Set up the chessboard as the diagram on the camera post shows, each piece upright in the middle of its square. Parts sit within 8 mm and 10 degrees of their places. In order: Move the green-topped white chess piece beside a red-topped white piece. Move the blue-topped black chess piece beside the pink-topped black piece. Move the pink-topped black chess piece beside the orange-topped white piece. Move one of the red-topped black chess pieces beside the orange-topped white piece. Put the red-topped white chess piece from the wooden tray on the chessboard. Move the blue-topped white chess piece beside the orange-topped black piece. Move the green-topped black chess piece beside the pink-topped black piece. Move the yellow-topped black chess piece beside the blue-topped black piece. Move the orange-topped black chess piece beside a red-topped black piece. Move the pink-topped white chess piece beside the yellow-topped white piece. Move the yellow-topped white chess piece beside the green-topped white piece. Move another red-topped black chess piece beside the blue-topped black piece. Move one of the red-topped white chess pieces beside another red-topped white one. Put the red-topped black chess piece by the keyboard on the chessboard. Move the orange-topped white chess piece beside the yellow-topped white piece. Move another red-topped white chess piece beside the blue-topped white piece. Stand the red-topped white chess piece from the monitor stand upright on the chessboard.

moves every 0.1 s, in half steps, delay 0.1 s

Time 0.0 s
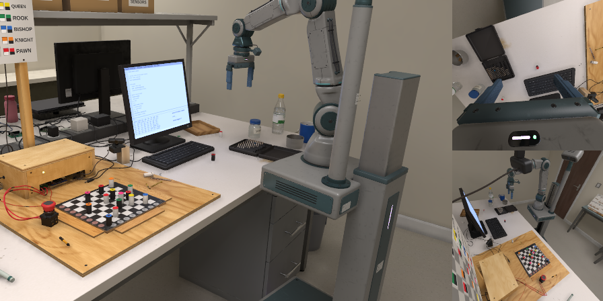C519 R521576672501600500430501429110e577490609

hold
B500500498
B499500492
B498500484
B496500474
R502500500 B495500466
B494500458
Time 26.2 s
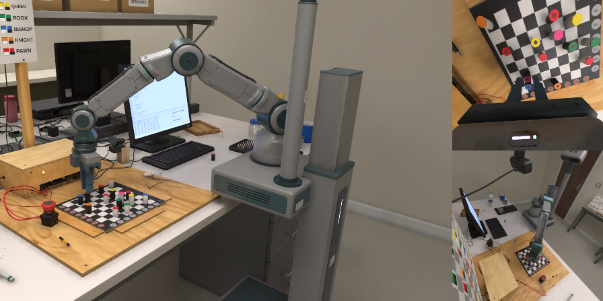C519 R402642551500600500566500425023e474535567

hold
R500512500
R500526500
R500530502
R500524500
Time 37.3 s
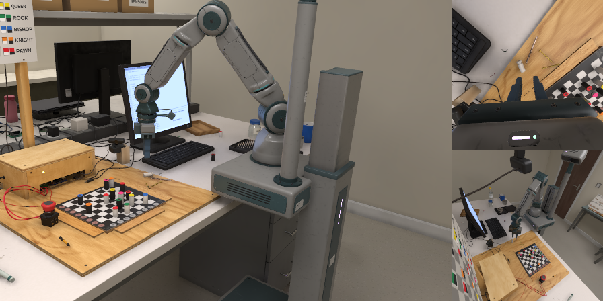C519 R441632615500600500524500403023e495506594

R551498622502506500500
R551498620502508498500
R551500618500508498500
R553500621500506500500
R553500623500506500500
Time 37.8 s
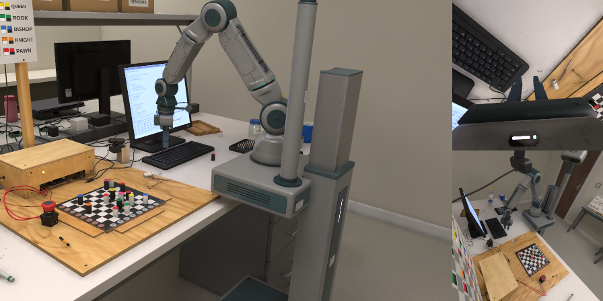C519 R454632646500600500518500402023e498505611

R553498621502508500500
R551500620502508500500e504510557
R551500620502508500500e504514557
R551500620500508500500
R553500621500506500500
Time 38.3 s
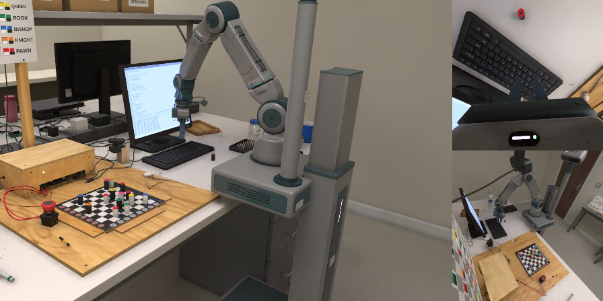C519 R467632676500600500512500401023e500508627

R553498621500506500500
R553498619500508500500
R551498620502508500500
R551500620502506500500
R551500620502506500500e509540565
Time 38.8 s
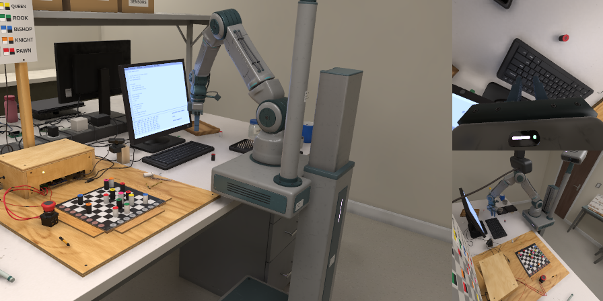C519 R480631706500600500506500400023e504515644

R553500621500508500500
R551500620500508500500
R553500619500508500500
R553502619502506500500
R551504618502506500500
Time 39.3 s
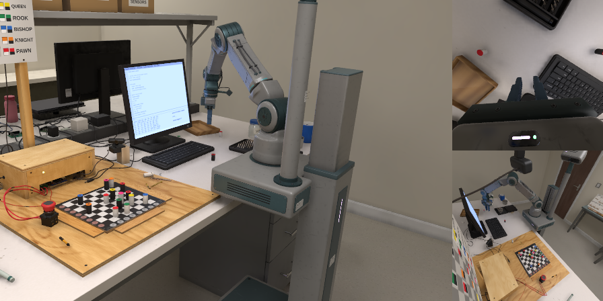C519 R494631737500600499499499400023e509528663

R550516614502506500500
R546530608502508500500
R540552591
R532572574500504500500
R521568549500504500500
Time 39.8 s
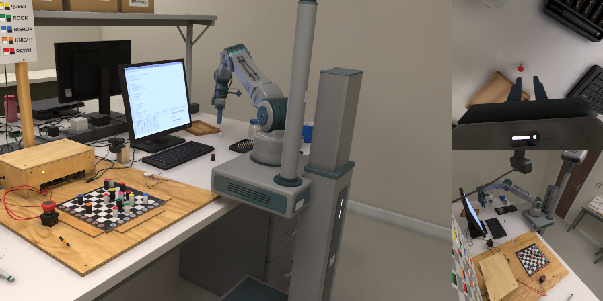C519 R505643763500600499494499400023e517552681

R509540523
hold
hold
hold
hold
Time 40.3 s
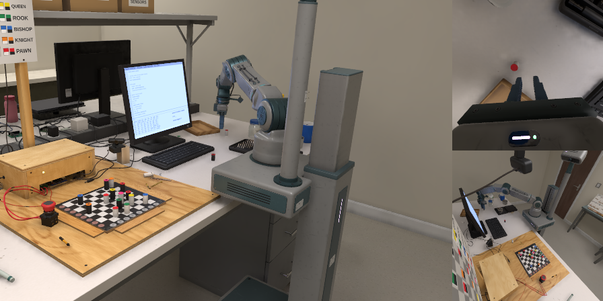C519 R506646765500600500493500400023e518558683

hold
R513502508500500500509
R522508517
R521522514
R508532505
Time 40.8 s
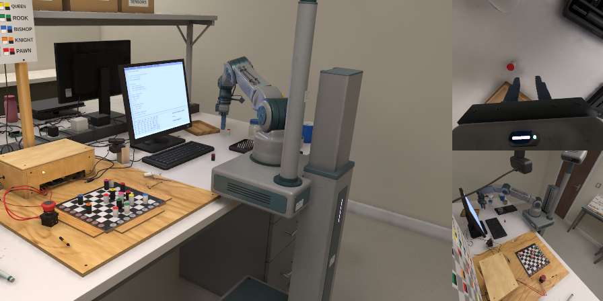C519 R509648767500600500493500400032e520561685

R500532500
R500524500
R500512500
hold
R500500500
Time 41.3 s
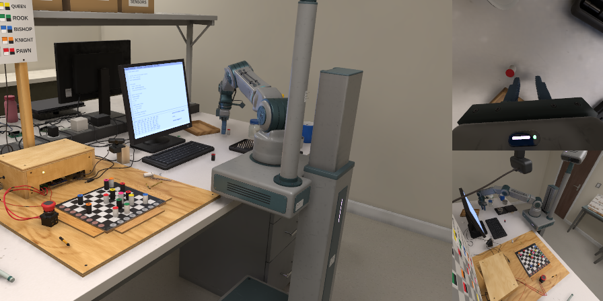C519 R509653767500600500493500400032e521564685

hold
hold
hold
R500476500
R500454500502502502500e495470493
R506450505501514506500
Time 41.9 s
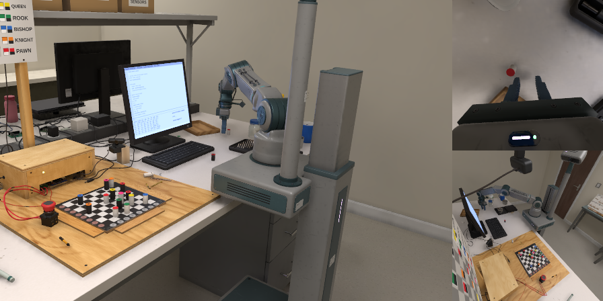C519 R509649767500600500493500400032e520561685

R511466509503528510500
R518480518502542516500
R520484522504552519500
R522494523506556521500
R522502523510556519500
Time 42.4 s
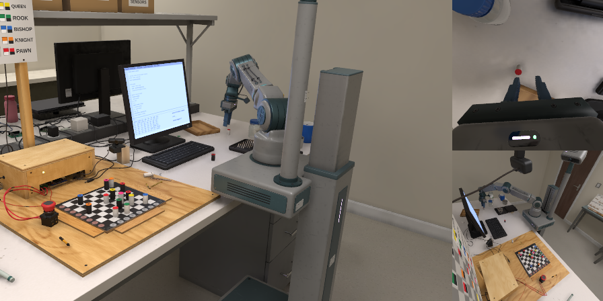C519 R514644772486599507453500412032e525556685

R518510518510548517500
R515512514509538513500
R509508509505522507500
hold
R498500500
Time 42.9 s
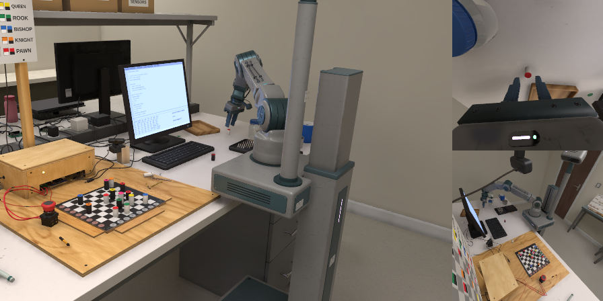C519 R516645775481597517434500425032e528552684

R498500500500500500500
hold
R500500500
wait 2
R498504500
R496510500
R496524500
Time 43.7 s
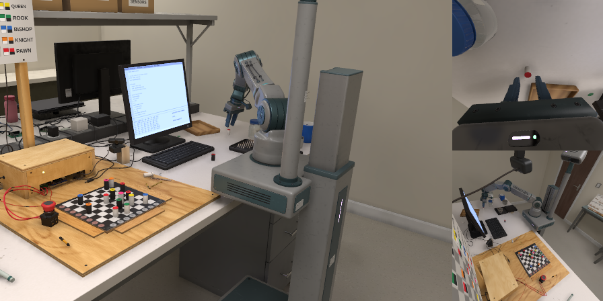C519 R516646775482597517434500425032e527553685

R500534500
R502534500
R500528500
R498514500
R500506500
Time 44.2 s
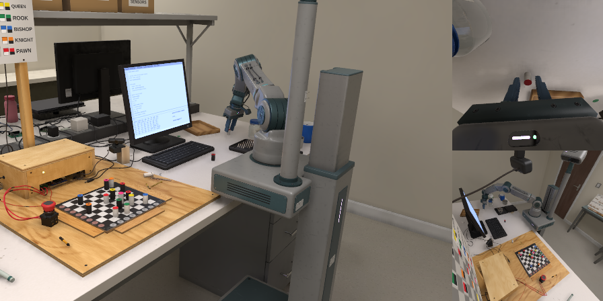C519 R516653774481597516434500425032e527557686

hold
R500500500
hold
R500500500498500500468
hold
R500500500500500500500
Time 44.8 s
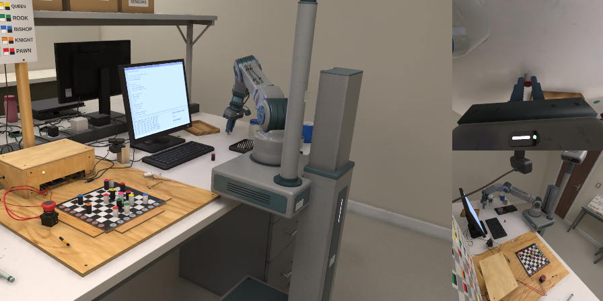C519 R516654775482597516434500425015e528558686

hold
R500492500
R500478500
R500458500
R500442498
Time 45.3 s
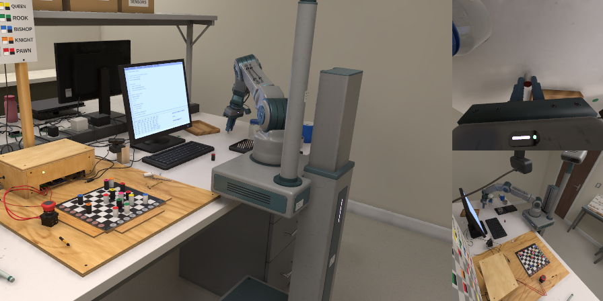C519 R516650775481597516434500425015e528555685

R495428487
R488416464e480424464
R477416439
R469430414
R461456397
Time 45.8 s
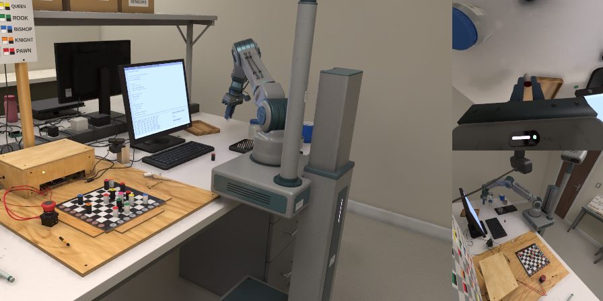C519 R512631764481597517434500425015e523535675

R457476384
R453490376
R454496374
R456500374
R456502374e478446425
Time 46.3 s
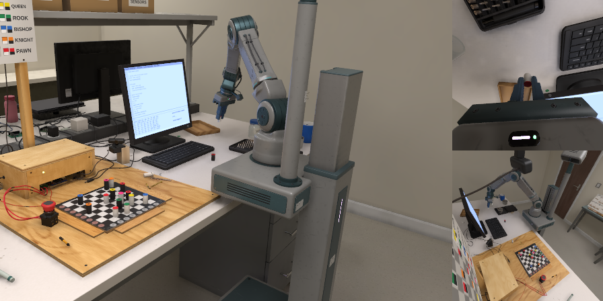C519 R501627733481597517434500425015e519515655

R454502374e480452425
R453500376498500498500
R453500376
R455500376
R454502374
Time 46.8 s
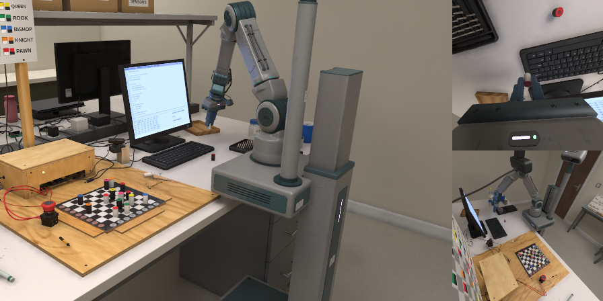C519 R489627702482597517434501425015e515504636

R456500374
R454500374
R453500376
R453502376
R456502374
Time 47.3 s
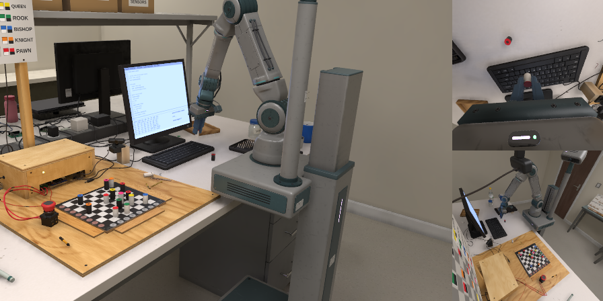C519 R477628670482597517434501425015e514498618

R456500374
R454500374
R454500374
R456502374498498500500e488502410
R456502372
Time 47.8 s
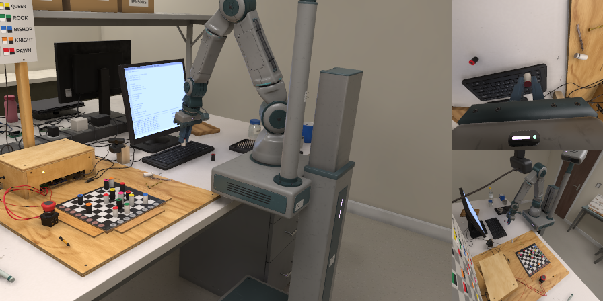C519 R465628635482597516434500425015e512496597

R454502372
R454500372
R454500372
R454500372
R456502374498500500500
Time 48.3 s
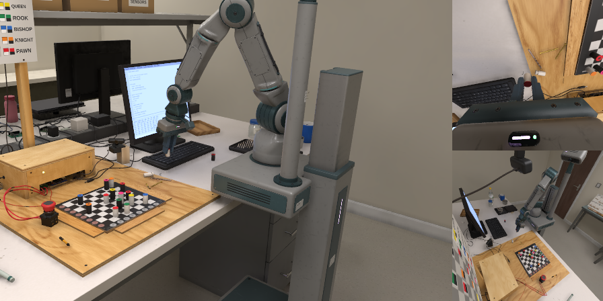C519 R454628607482597517434501425015e511500572

R456504374
R456504374e508534410
R457510379
R460520387
R466534406
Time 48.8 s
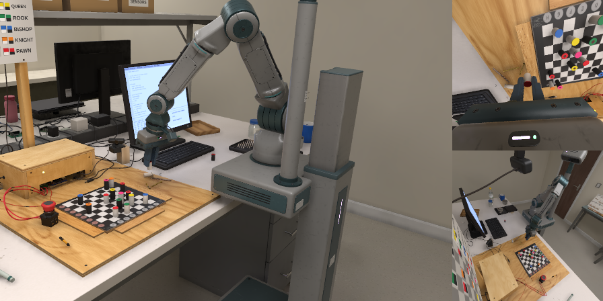C519 R443630576482597517434500425015e512509551

R474548425
R483544450
R493524477
hold
hold
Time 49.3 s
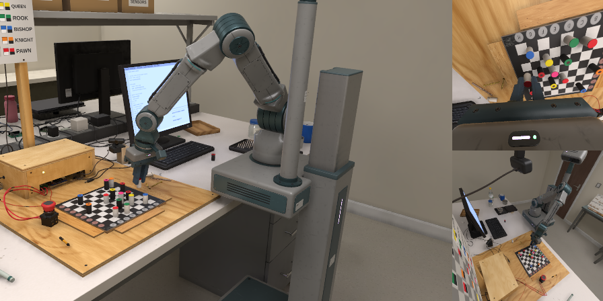C519 R439638565482597516434500425015e509516543

hold
hold
R500520502
R500540504
R498548504
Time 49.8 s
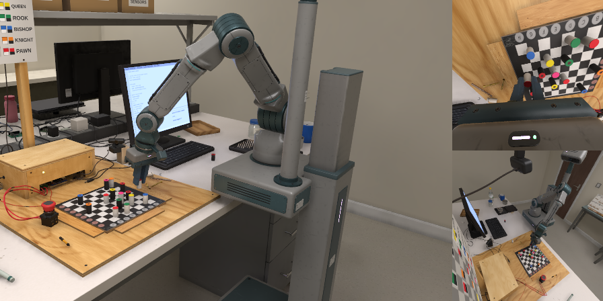C519 R439641565482597516434500425015e507518543

R500540502
R500526500
R500516500
R500508500
hold
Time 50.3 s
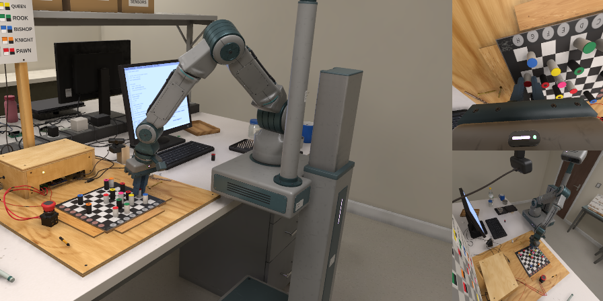C519 R439647565481597516434500425015e503521543

hold
R500500500
R500500500500500500500
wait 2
R500500500500500500510
R500500500500500500508
hold
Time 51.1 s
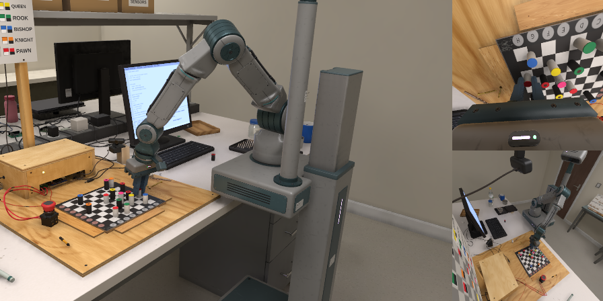C519 R439647565481597516434500425024e503521543

hold
R500496500
R502490500
R502480500498500498500
R502468500
R502464496498498498500
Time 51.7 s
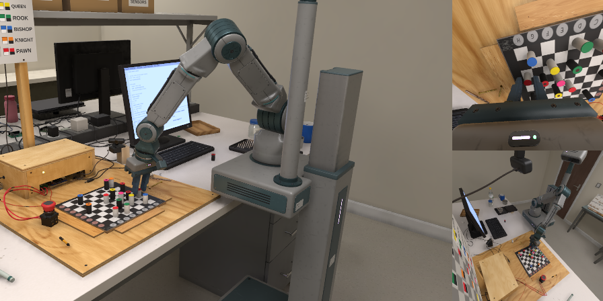C519 R439645565482597516434500425023e505519544

R510472485495490493500
R517482476489482487500
R526492467486474480500
R529500461485470476500
R526506463486472478500
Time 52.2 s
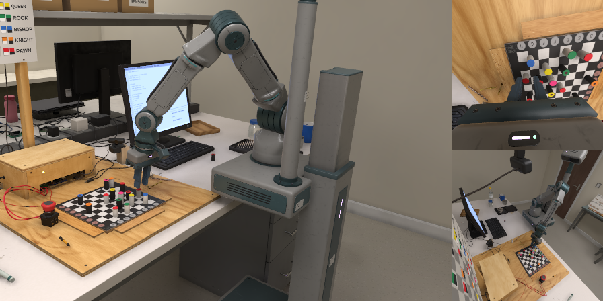C519 R444640559493600505448500415023e504514551

R519510474490480483500
R510506487495490491500
R502502496
hold
R502500500
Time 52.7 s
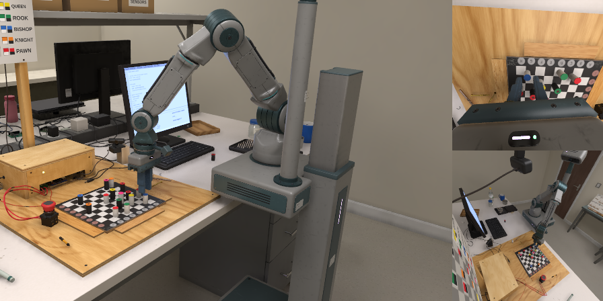C519 R446641555500600500456500410023e502514553

hold
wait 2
R500514500
R500528500
R500532500
R500524502
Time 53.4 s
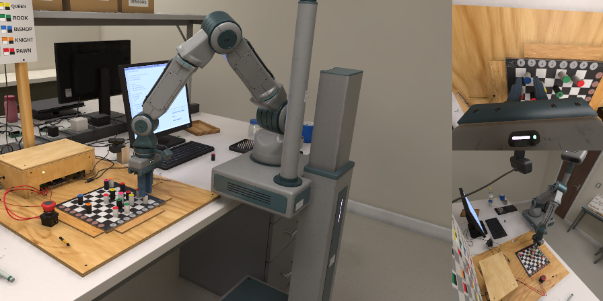C519 R446646555500600500456500410023e499516552

R502514502
hold
hold
hold
R500498500500500500477
hold
